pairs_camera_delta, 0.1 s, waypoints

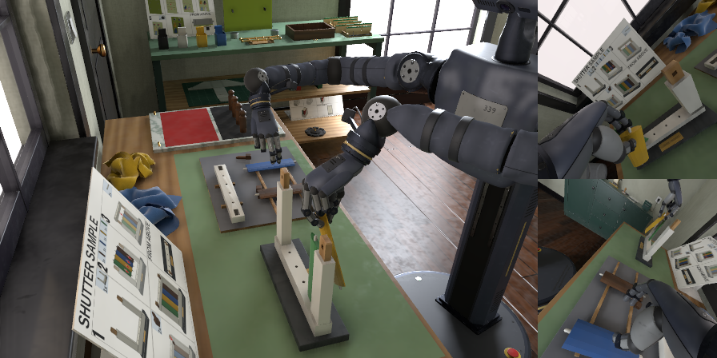R 14 -74 1331, 11 84 53, 15 51 -85, 56, tips 15 11 124, 24 82 125, 7 82 125, -10 40 66, -22 39 59. L 103 75 861, 4 90 43, 96 -15 22, 5, tips 15 -36 124, 23 -57 125, 5 -54 125, -10 -42 56, -22 -42 51. Base. Camera 718, 0 -85 -52

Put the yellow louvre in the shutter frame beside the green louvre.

R: position x=-10 y=-9 z=+38 rotation rx=+3.7 ry=-8.5 rz=+1.7 grip=-1 thumb thumb_x=+0 thumb_y=+1 thumb_z=+0 index index_x=+0 index_y=+0 index_z=+0 middle middle_x=+0 middle_y=+0 middle_z=+0 ring ring_x=+0 ring_y=+0 ring_z=+0 little little_x=+1 little_y=+1 little_z=-1 | L: position x=-3 y=+5 z=-4 rotation rx=+0.2 ry=-0.5 rz=+0.1 grip=-5 thumb thumb_x=+2 thumb_y=-17 thumb_z=-6 index index_x=-1 index_y=+8 index_z=-3 middle middle_x=+0 middle_y=+9 middle_z=-5 ring ring_x=-1 ring_y=+0 ring_z=+0 little little_x=+0 little_y=+0 little_z=+0
